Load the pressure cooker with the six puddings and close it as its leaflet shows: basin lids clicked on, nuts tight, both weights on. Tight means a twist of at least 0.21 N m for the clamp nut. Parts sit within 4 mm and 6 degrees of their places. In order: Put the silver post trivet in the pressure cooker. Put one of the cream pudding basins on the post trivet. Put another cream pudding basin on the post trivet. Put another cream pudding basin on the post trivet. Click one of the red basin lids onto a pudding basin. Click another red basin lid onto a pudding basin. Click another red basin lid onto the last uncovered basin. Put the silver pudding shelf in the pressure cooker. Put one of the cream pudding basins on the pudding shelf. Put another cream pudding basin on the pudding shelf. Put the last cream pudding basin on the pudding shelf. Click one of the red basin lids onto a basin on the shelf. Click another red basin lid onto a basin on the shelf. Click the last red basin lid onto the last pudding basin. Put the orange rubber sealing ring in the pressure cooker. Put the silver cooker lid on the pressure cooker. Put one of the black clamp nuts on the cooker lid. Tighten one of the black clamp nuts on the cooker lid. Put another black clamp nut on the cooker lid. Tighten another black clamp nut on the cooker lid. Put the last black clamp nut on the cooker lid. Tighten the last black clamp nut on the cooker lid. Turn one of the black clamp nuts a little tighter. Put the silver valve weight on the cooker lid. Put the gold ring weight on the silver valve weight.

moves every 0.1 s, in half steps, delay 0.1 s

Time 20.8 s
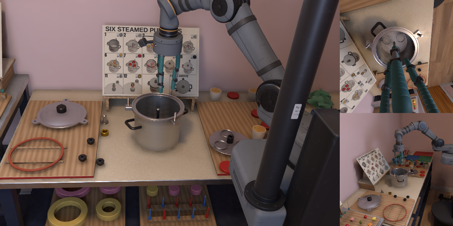C533 R509653541499600501556501417052e548563499

R597508496
R598506494
R598506494498502499500
R596508495
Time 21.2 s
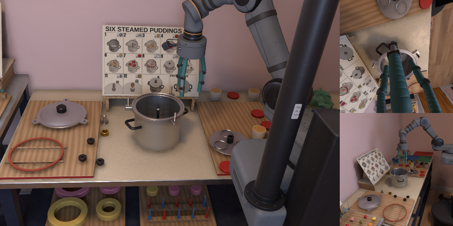C533 R530654539500600501556501417078e563555497

R594510494
R593516496
R592522498501502498500
R592526498
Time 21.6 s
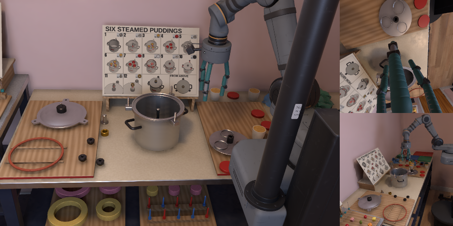C533 R551657538500600500555500417078e576550495

R591530499
R591534499498500499500
R589540500
R584544500
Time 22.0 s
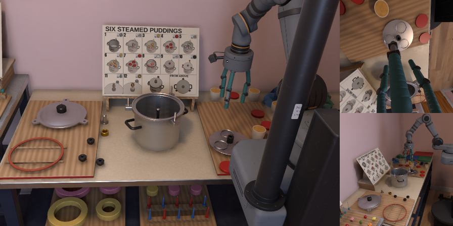C533 R572664537500600500555500416078e587549497

R581546503
R581546503
R579544502
R570542502
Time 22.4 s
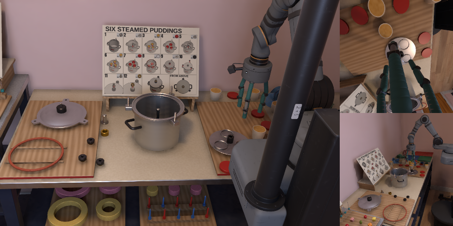C533 R590674538500600500555500416078e597553503

R556542503
R535544501
R515544501
R504538500
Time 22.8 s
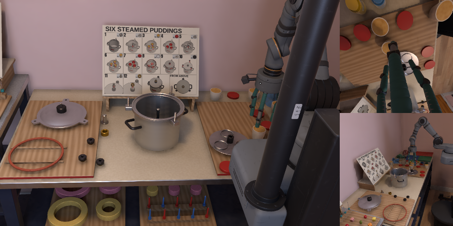C533 R603684538500600500555500416078e605558510

R500528500
R500514500
hold
hold
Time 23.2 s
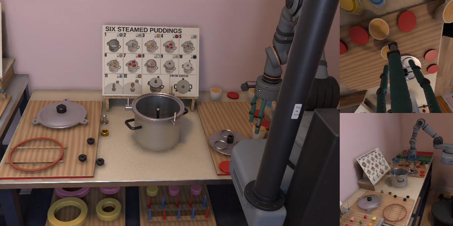C533 R603690538500600500555500416078e605562515

R501514498
R501528498500500500494
R501534498
R500532500
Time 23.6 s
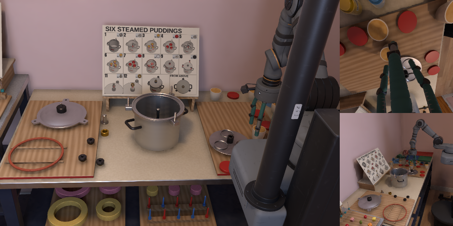C533 R603693538500600500555500416077e605564517

R500528500
R500522500
R500512500
hold
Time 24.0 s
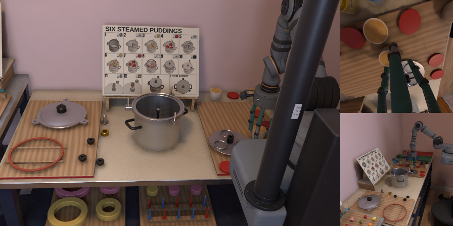C533 R603699538500600500555500416072e604569521

hold
R500500500500500500489
hold
hold
hold
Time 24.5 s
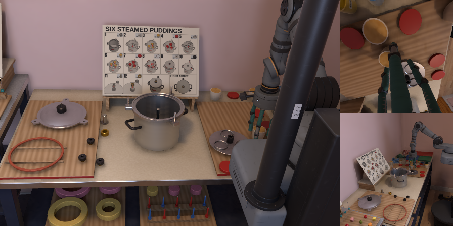C533 R603700538500600500555500416067e604569521

R501500498
hold
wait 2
R500486500
R498474499
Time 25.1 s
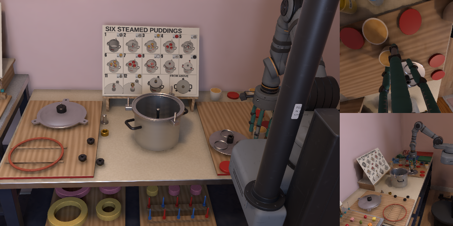C533 R603700538500600500555500416062e604569521

R498470499
R498474499
R499486502
R500496500
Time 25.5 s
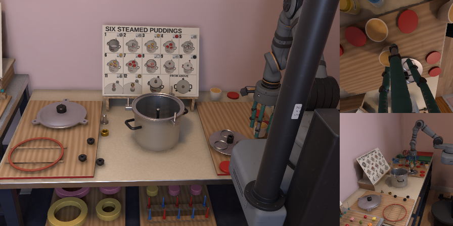C533 R603694537500600500555500416062e604565517

hold
hold
R496482500
R489464499
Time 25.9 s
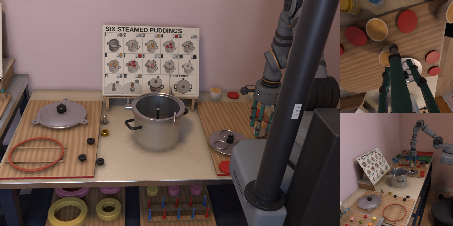C533 R603693537500600500555500416062e604564517

R483444498
R479430499
R477418498
R475412497
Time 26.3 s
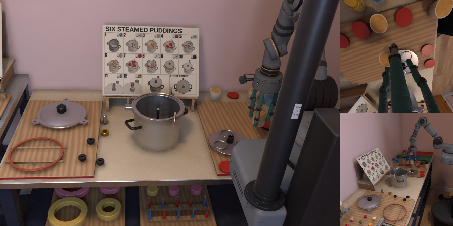C533 R599680537500600500555500416062e602556509

R469410496
R461414499e494470444
R446424501
R437436503500498500500
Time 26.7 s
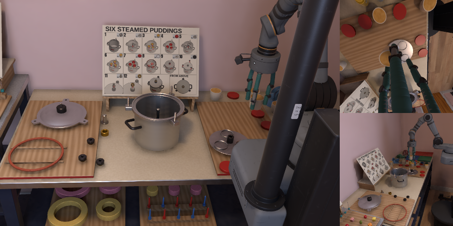C533 R591660537500600501555500416062e600548495

R422452505500496500500
R411468506498494499500
R404484510498492499500
R402496511500492500500
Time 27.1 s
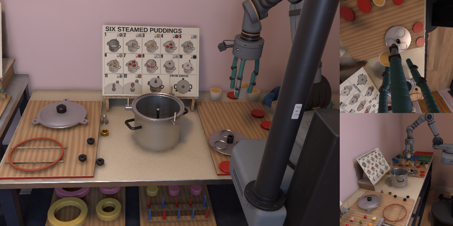C533 R574651538501600500558499418062e593546491

R400498510501494503500
R403498509501494503500
R406498510502494501500
R407500513500494500500
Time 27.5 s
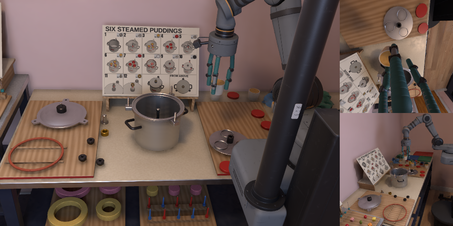C533 R552650540500600500562500421062e579549494

R405500512500494500500
R406500510502494501500
R405500508502494501500
R406500506501494503500
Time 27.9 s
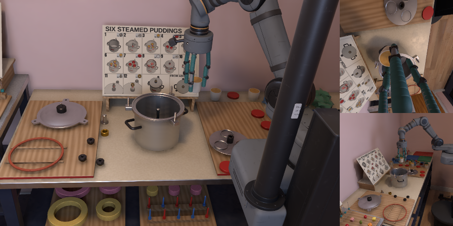C533 R531651543501600499565499424062e565555499

R407500509501494503500
R411504510502494501500
R426518507502494501500
R446534505
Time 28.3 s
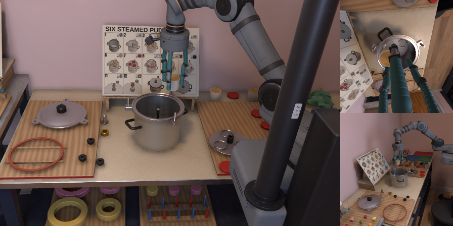C533 R511651545501600499568499427062e550564502

R473542505
R492542503
R501534503
R502526501502498501500
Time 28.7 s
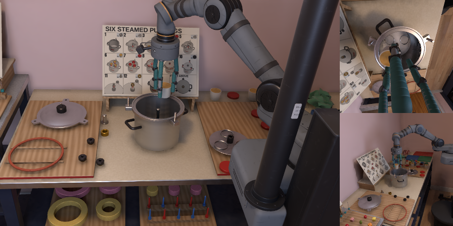C533 R506661546501600499569499428062e544571504

R500514500
hold
hold
R502514501500502500500
